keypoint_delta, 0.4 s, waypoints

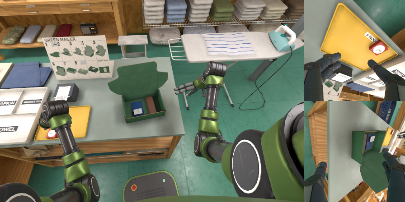R 192 696 495, -69 73 -1, -69 -66 -31, 126, tips 0 -75 146, 12 74 147, -12 74 147. L -503 727 321, -21 92 34, -81 3 -59, 62, tips 0 40 146, 12 -39 146, -12 -39 146. Base. Camera 850, 0 85 53, 100 0 0

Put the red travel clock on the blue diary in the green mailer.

R500500500t500500500i500500500m500500500 L393506504520510485542528397i500500500m500500500 B500500500
